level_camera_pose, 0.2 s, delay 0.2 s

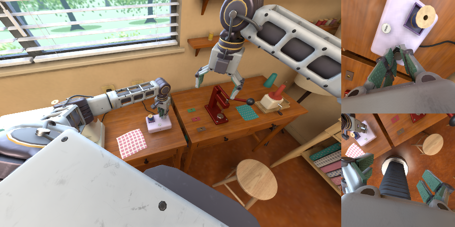R 162 310 375, 0 100 0, 88 0 -48, 112. L -48 678 566, 0 100 0, -88 0 48, 19. Camera 764, 0 76 64, 100 0 0
R540578344500600500588500452112 L488669392500600500412500548019

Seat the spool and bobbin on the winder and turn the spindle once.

L488671392500600500412500548014
